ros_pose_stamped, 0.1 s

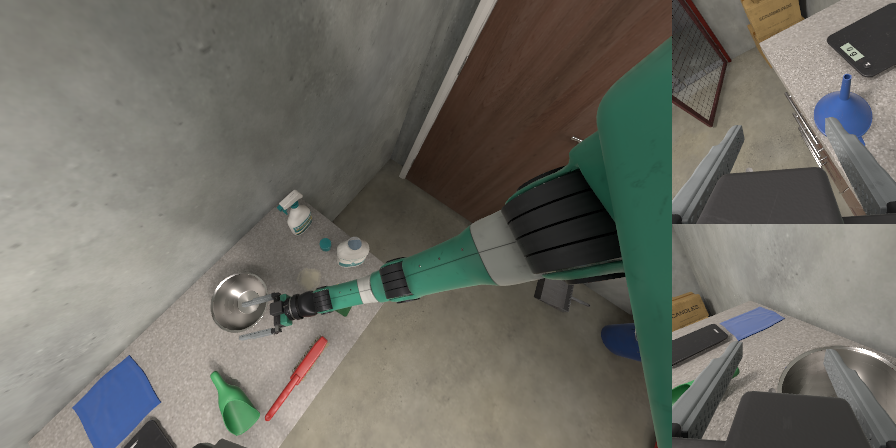R 462 40 205, 86 47 -22, 41 -88 -25, 80. L 275 501 190, 49 59 -64, 67 -72 -16, 80. Base. Head -75 69. Camera 215 -54 915, 10 -35 -93, -96 -27 0
right_pose: {position: {x: 0.4618, y: 0.0398, z: 0.2052}, orientation: {x: -0.775, y: -0.094, z: -0.582, w: 0.230}}
right_gripper: {position: 0.0800}
left_pose: {position: {x: 0.2747, y: 0.5007, z: 0.1898}, orientation: {x: -0.854, y: -0.301, z: -0.362, w: 0.219}}
left_gripper: {position: 0.0800}
base: {forward: 0.0000, left: 0.0000, turn_left: 0.000}
head: {pan: -1.301, tilt: 1.200}

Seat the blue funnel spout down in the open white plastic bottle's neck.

right_pose: {position: {x: 0.4621, y: 0.0394, z: 0.2053}, orientation: {x: -0.774, y: -0.093, z: -0.582, w: 0.229}}
left_pose: {position: {x: 0.2748, y: 0.5003, z: 0.1899}, orientation: {x: -0.855, y: -0.300, z: -0.364, w: 0.217}}
base: {forward: -0.0160, left: 0.0236, turn_left: -0.099}
head: {pan: -1.299, tilt: 1.200}
